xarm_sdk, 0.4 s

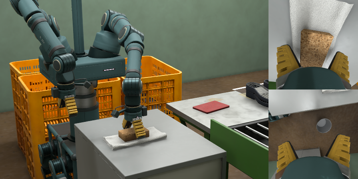R 600 -256 126, 0 0 -100, 100 1 0, 87. L 702 -20 26, 0 0 -100, -100 -2 0, 87. Camera 2213 -723 722, -87 41 -29, 43 90 -2
right.set_servo_cartesian([599.5, -255.5, 126.2, 179.7, -0.2, 90.9])
right.set_gripper_position(849)
left.set_servo_cartesian([702.3, -19.9, 26.4, -179.9, 0.3, -88.8])
left.set_gripper_position(846)

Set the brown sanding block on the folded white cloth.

right.set_servo_cartesian([599.6, -255.5, 126.2, 179.8, -0.3, 90.8])
right.set_gripper_position(844)
left.set_servo_cartesian([688.9, -6.2, 92.5, -179.9, 0.3, -88.8])
